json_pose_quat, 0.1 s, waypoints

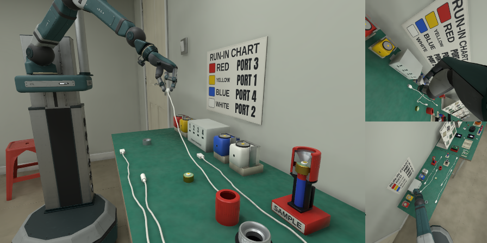R 517 536 1026, 41 -7 -91, 20 98 2, 3, tips 17 33 123, 16 58 125, 7 45 63. Base. Camera 1272 363 1060, -94 28 -21, 29 96 -1
{"arm": {"position": [0.517, 0.536, 1.026], "rotation": [0.210, 0.101, 0.972, -0.013], "gripper": 0.003, "thumb": [0.017, 0.033, 0.123], "index": [0.016, 0.058, 0.125], "middle": [0.007, 0.045, 0.063]}, "base": [0.000, 0.000, 0.000]}

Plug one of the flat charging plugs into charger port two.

{"arm": {"position": [0.520, 0.584, 1.012], "rotation": [0.178, 0.115, 0.977, -0.015], "gripper": 0.000, "thumb": [0.019, 0.063, 0.110], "index": [0.022, 0.027, 0.108], "middle": [0.006, 0.045, 0.063]}}
